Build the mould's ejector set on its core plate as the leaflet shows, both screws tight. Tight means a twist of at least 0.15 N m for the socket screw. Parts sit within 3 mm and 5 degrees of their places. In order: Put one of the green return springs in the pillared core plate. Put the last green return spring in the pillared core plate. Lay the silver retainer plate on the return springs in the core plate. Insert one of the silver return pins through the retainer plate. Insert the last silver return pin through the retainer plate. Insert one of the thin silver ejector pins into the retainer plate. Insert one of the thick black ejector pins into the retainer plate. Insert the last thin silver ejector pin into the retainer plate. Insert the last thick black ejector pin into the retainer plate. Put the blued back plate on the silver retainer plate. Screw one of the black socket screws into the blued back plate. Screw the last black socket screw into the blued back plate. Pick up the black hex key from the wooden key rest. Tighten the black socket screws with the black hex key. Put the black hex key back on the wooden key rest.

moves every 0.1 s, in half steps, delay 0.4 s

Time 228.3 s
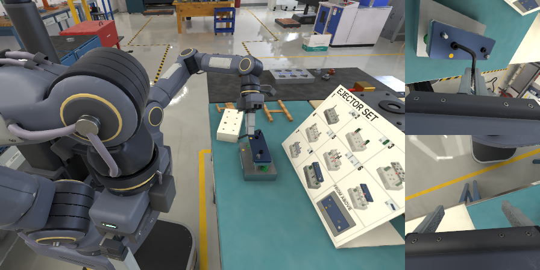C537 R478578293500600500523500597110e400524288 L538612396495579438524441423005e485578486

hold
L497498499501502502500
L496498500500502504500
L493498499498504510500
L492498497498506514500
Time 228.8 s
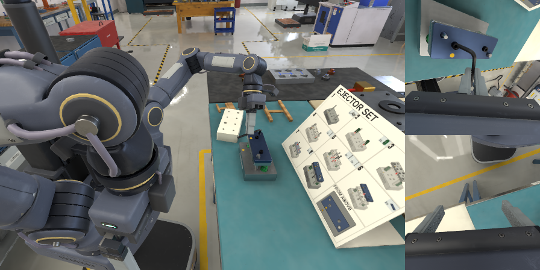C537 R478578293500600500523500597110e400524288 L538612396492580441522443420005e487577484

L494498496499506512500
L495500498499504507500
hold
hold
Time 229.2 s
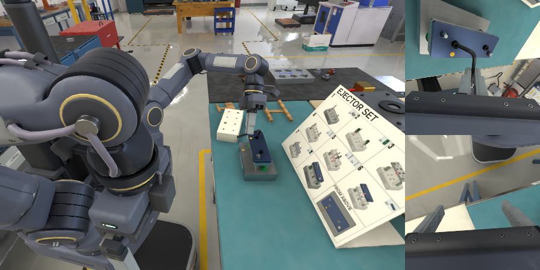C537 R478578293500600500523500597110e400524288 L537612396487579440523444420005e488577484

L498498501501500502500
hold
L497498499500500500500
L497498499
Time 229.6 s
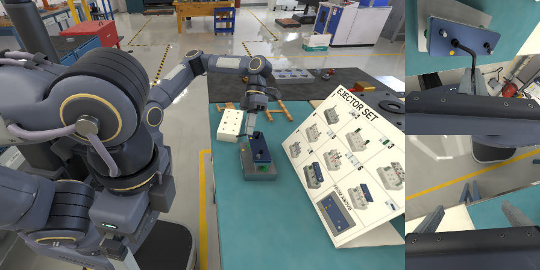C537 R478578293500600500523500597110e400524288 L537612396482578440523444420005e490579482

L498500501
L500502500
L500506500
L499508498
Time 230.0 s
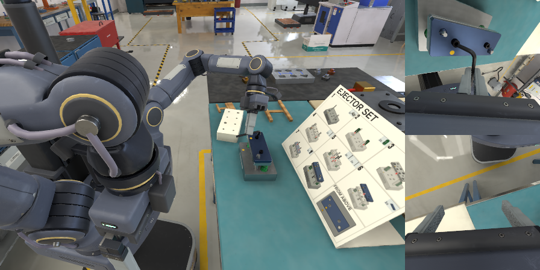C537 R478578293500600500523500597110e400524288 L537612396481578440524445420005e490579482

L497508499
L497506497
hold
L498504496
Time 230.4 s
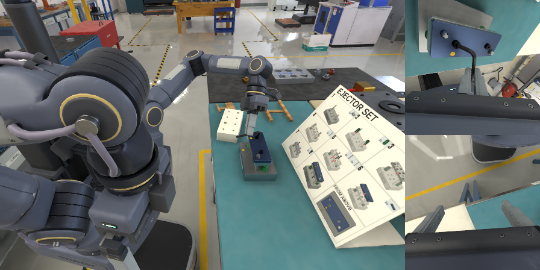C537 R478578293500600500523500597110e400524288 L537613396481578440524445420005e490579482

L499504498496500500500
L497502499490500498500
L497500503480500496500
L496500506471500494500
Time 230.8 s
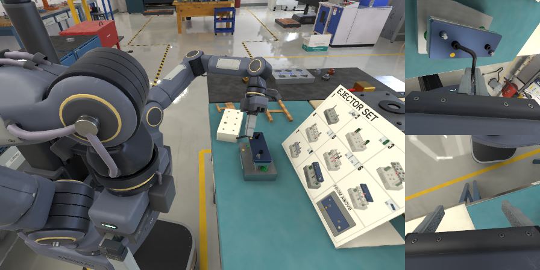C537 R478578293500600500523500597110e400524288 L537613396482578440523444420005e490579482

L495500509465502492500e472574530
L494502511465504492500e474578525
Re500502500 L493502514468506493500e478574519
L493502514472510495500e483566512
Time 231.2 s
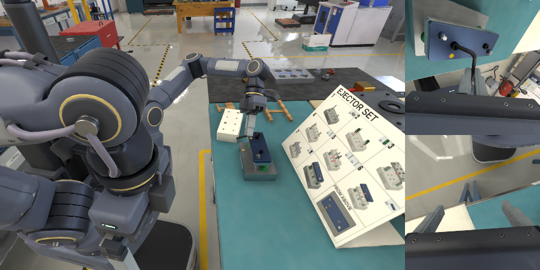C537 R478578293500600500523500597110e400524288 L537613396484573433521437426005e489583484

L493502514481518498500e504548498
L493504514491524500500
L495504513498530501500
L495504513501532502500
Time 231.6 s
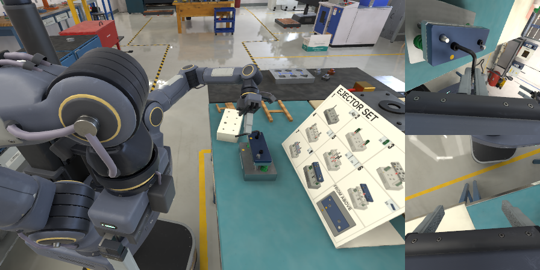C537 R478578293500600500523500597110e400524288 L536613398486555418514419443005e483597490

L497502508503520503500
L497502503503508501500
hold
L498502501501500502500
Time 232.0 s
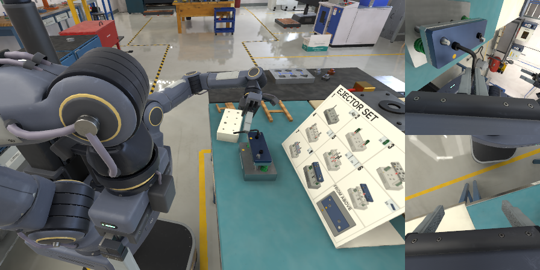C537 R478578293500600500523500597110e400524288 L536613401471550418503415447005e486604488

hold
L496504502501504502500
L495504504501510502500
L496502506503516501500
L495502509503522503500
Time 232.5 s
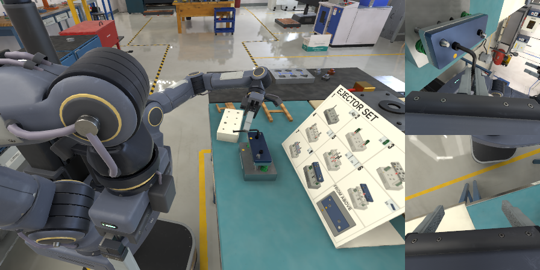C537 R478578293500600500523500597110e400524288 L535613402466550420499415447005e490604486

L498502510501524502500
L498502510501524502500
L499502507503520501500
L500502504503516501500
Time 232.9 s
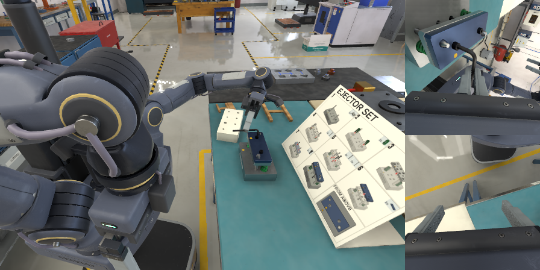C537 R478578293500600500523500597110e400524288 L535613403461550423496415447005e492604484

hold
hold
L497502499
hold
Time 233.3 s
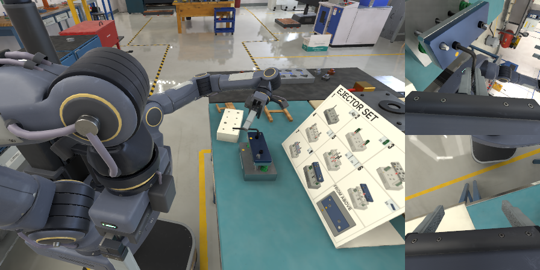C537 R478578293500600500523500597110e400524288 L535613404449550430488415448005e498603480

hold
L498502501501504502500
L498504505501510502500
L499504507503518501500
L499506507502522499500
Re499500498 L500504509503524501500e524470476
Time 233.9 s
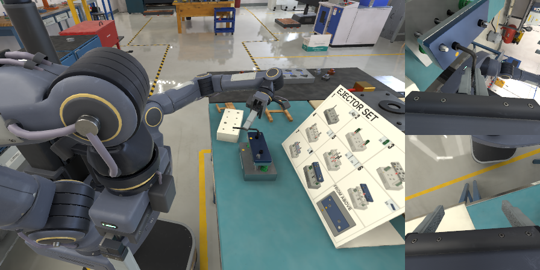C537 R478578293500600500523500597110e400524288 L535613405447550432486415449005e499603479

L499504507503522501500e518446481
L497504503
Le503476497
L496504500
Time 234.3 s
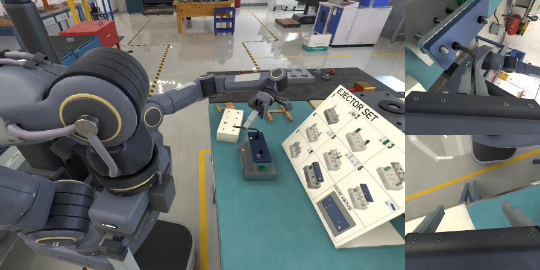C537 R478578293500600500523500597110e400524288 L536613406440550438480415451005e503603475

hold
hold
L495502498503496501500
L494502496503490501500
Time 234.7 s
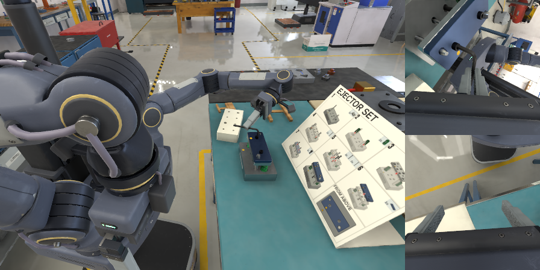C537 R478578293500600500523500597110e400524288 L536613407434550444476415453005e505595473

L495500494502486504500
L495500494502486504500
L497498497
L497498499
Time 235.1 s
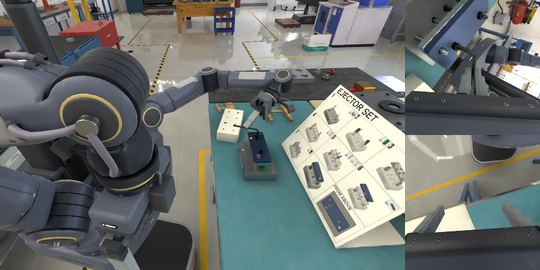C537 R478578293500600500523500597110e400524288 L536613407435551443476416452005e504595474

L498494501
L497492499502500499500
L496492500507500497500
L495496498515500493500
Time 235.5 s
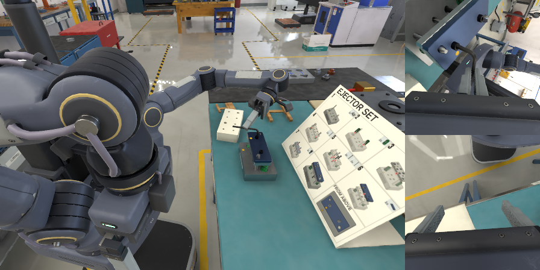C537 R478578293500600500523500597110e400524288 L535613406439550438481415450005e502594476

L495498494523502492500
L494500492531502490500
L494500492534504489500
L496498495534504487500
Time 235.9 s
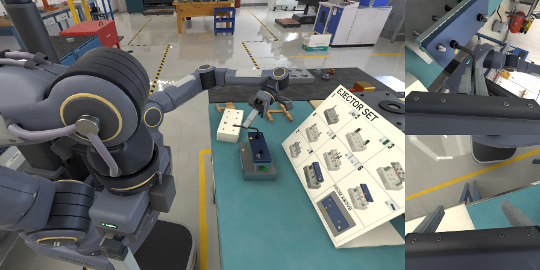C537 R478578294500600500523500597110e400524288 L535612406440553440480417447005e502593476

L496498495528502489500
L497500497521500493500
hold
hold
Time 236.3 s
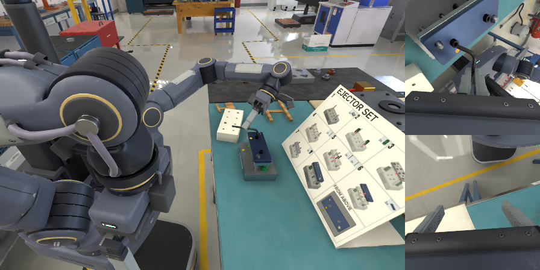C537 R478578293500600500523500597110e400524288 L534612405443568455473432431005e503584474

L498500501500500500500
hold
L497498497
L498490490500494500500
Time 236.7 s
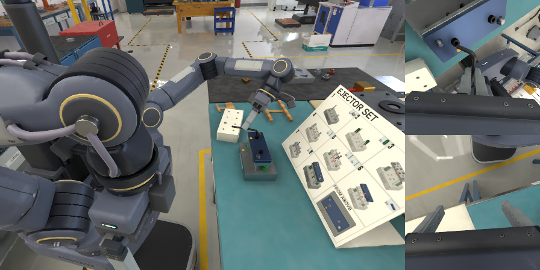C537 R478578293500600500523500597110e400524288 L534612404446576464470442424005e503578471

L498484481500486500500
L500482462500470500500
L504486446498456501500e485490511
L506490431498446501500
L506496427498442501500
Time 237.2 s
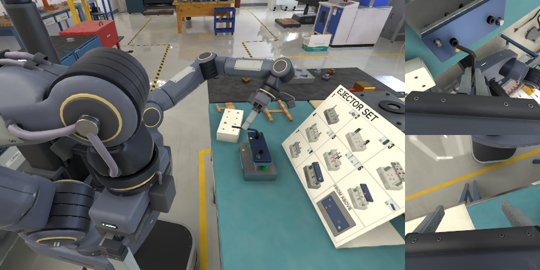C537 R478578293500600500523500597110e400524288 L534611403447576462473442423005e503578471

L508496426498440501500
L510498430496442502500
L509500437497448499500
L506504451497458499500
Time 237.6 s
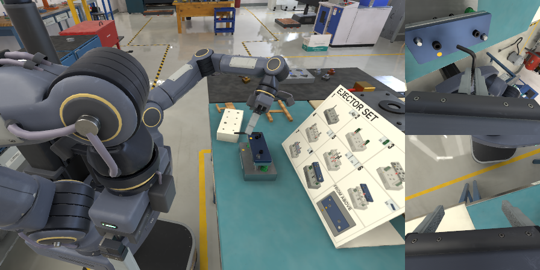C537 R478578293500600500523500597110e400524288 L535609391460575448498442418005e500575473

L502510471497474499500
L500514491
L497512499500496500500
L498504501
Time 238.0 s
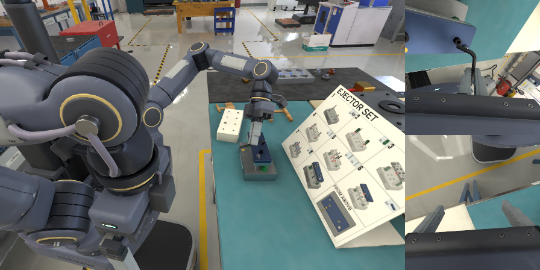C537 R478578293500600500523500597110e400524288 L537609378483575436529441424005e496569474

hold
hold
L497502497
L498504496
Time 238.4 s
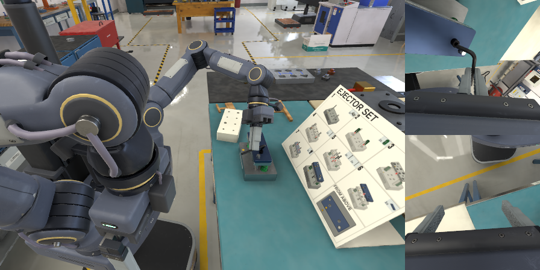C537 R478578293500600500523500597110e400524288 L538612375488574434535441428005e494567474

L498508496
L499508498
L499508498
L501506497
L501506497
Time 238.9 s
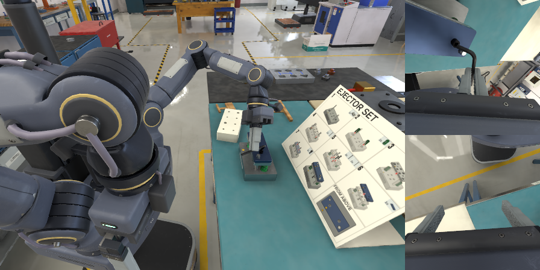C537 R478578293500600500523500597110e400524288 L538612375488574434535441427005e495567474

hold
L500504500497500497500
L500504500491500495500
L497504503481500491500
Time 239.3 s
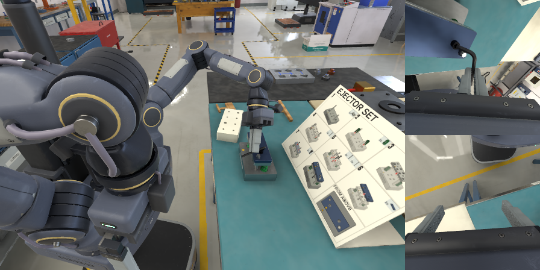C537 R478578293500600500523500597110e400524288 L538613375489574434535441427005e495568474

L497502508473502488500
L494500511468502488500
L494500511468504488500
L492500512470506487500
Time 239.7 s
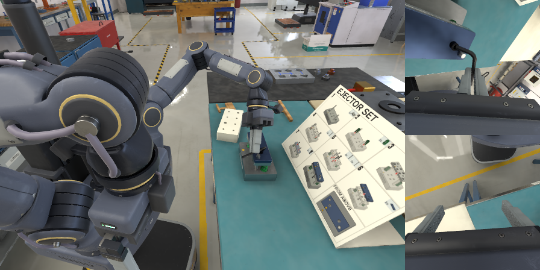C537 R478578293500600500523500597110e400524288 L538613374490573432534438429005e495569475

L493502514473510488500
L491502515481518493500
L491504515490524498500
L491504515498530501500
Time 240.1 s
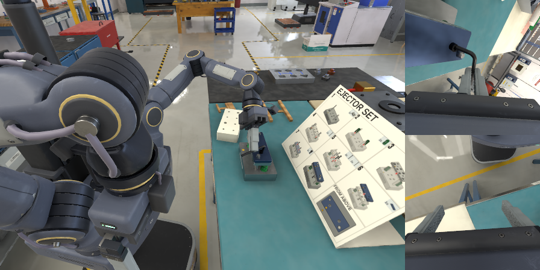C537 R478578293500600500523500597110e400524288 L538613376495558418526422443005e490581483

L493504514501532502500
L495504509501522502500
hold
hold
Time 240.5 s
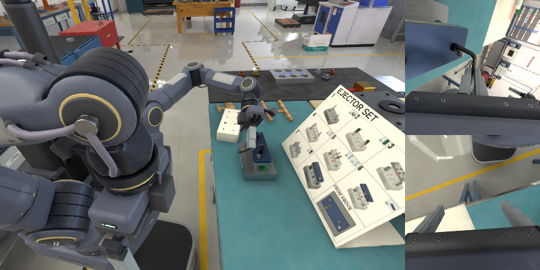C537 R478578293500600500523500597110e400524288 L536613379488546412515413453005e489594486

hold
L496504502503500503500
L496504500503498503500
hold
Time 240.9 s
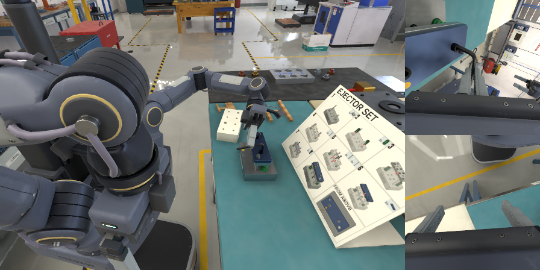C537 R478578293500600500523500597110e400524288 L536613380475545414507412452005e493597484

L496506500501496502500
L496506500501496502500
L496506500502496504500
L496506500502496504500
L494506501
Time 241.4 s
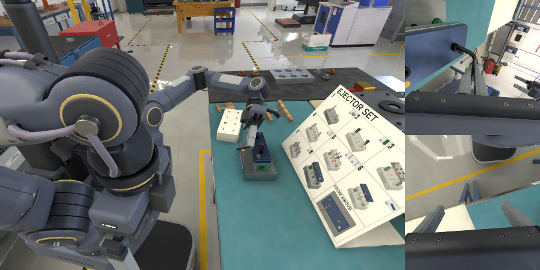C537 R478578293500600500523500597110e400524288 L536613380476546414507413452005e493596484

hold
hold
hold
L500504496516496510500
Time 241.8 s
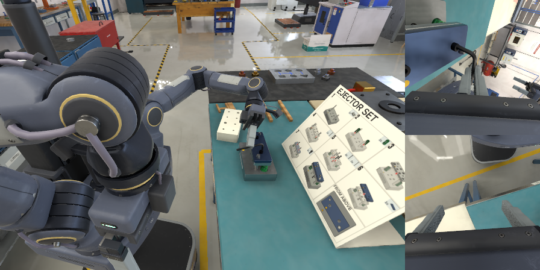C537 R478578293500600500523500597110e400524288 L535613380479545413508412452005e492597484

L502502490530492517500
L504502489535488519500
L504502489534488517500
L501502493530492513500
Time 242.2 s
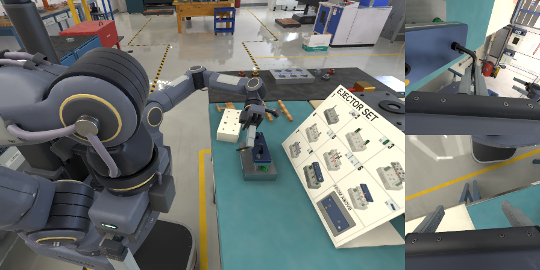C537 R478578293500600500523500597110e400524288 L535613380479545413509413452005e491597485

L501504493521496508500
L499504494513498505500
L500506496
L500506496
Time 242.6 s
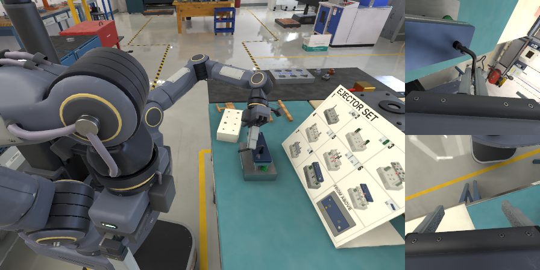C537 R478578294500600500523500597110e400524288 L536613378478562425523428434005e495583480

L499506494500500500500
L499506494495500498500
L500506496488500497500
L499504498482500495500
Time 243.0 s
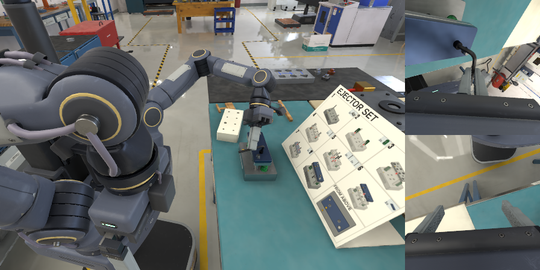C537 R478578294500600500523500597110e400524288 L536613378477567429525434429005e497577476

L498504501479500492500e486550526
L497502503476500491500
L497502508473502493500
L496504511475508494500
L497504512480514496500
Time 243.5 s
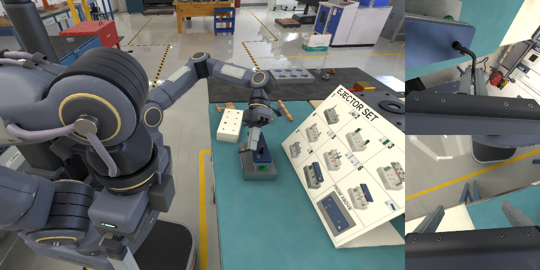C537 R478578294500600500523500597110e400524288 L536613377478562425523428434005e496581479

L495504513490520498500
L495502513496524500500
L495502509500518500500
L498502505
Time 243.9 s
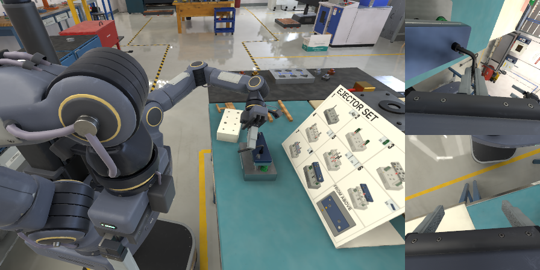C537 R478578293500600500523500597110e400524288 L536613379480549415516416448005e493593483

hold
hold
L498502505502504499500
L497502508502510499500
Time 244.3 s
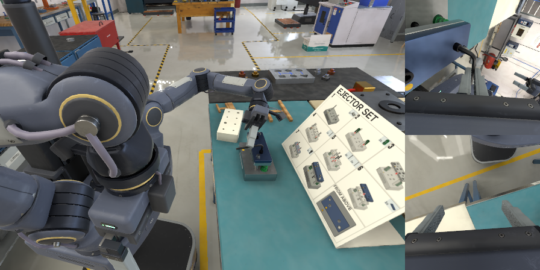C537 R478578293500600500523500597110e400524288 L535613381468544416509414451005e496598482

L496502511502518499500
L497502512502526499500
L498502514502528499500
L499502516502530499500
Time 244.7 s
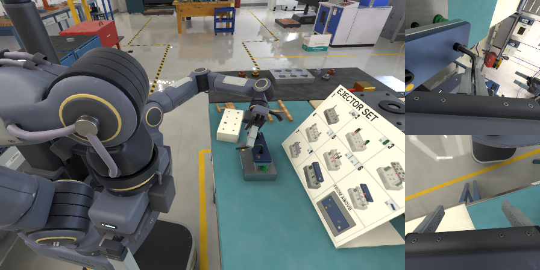C537 R478578293500600500523500597110e400524288 L535613381467545417508414450005e496598481

L499504516501530497500
L499504518501530497500
L499504518501528497500
L502502519501528497500
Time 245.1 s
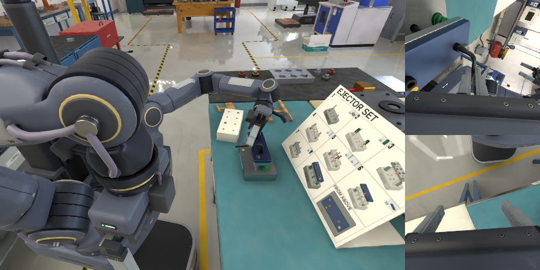C537 R478578293500600500523500597110e400524288 L535613383455545422501414450005e501599477

L501502517501524497500
L502504514503518497500
L501504513
L501504511501506497500
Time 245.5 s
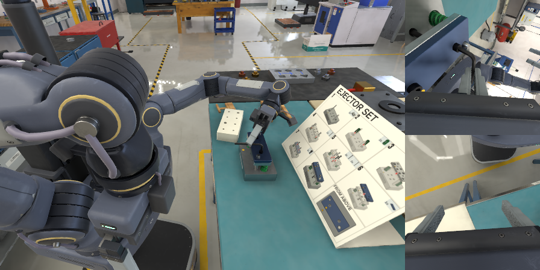C537 R478578293500600500523500597110e400524288 L535613385442544432492413451005e507599471

hold
hold
L500502504503496497500
L500502500503490497500
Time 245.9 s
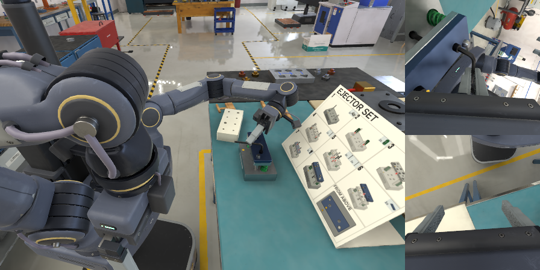C537 R478578293500600500523500597110e400524288 L535613386434544439486414452005e511599467

L499502498501484497500
L499500494502482499500
L499498494502482499500
L500498496502484499500
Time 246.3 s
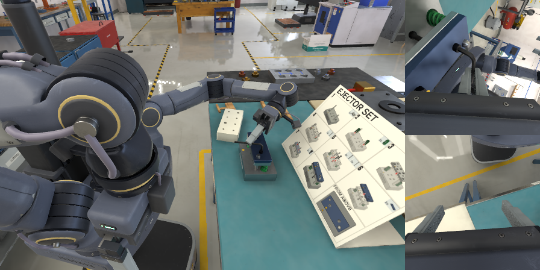C537 R478578293500600500523500597110e400524288 L535613386435544439487413452005e510599467

L499496498499488498500
L500494500499492498500
L500490500
L501486502
